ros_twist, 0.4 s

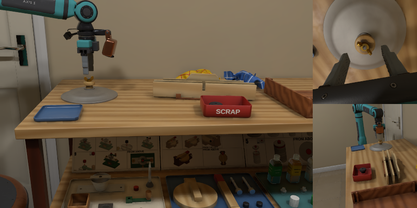R 546 213 110, 0 0 -100, 1 100 0, 60. Camera 885 -959 340, -5 95 -30, 100 6 1

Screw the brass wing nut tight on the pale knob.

twist: {linear: {x: -0.001, y: -0.001, z: 0.144}, angular: {x: 0.00, y: 0.00, z: 0.00}}
gripper: {position: 0.110}
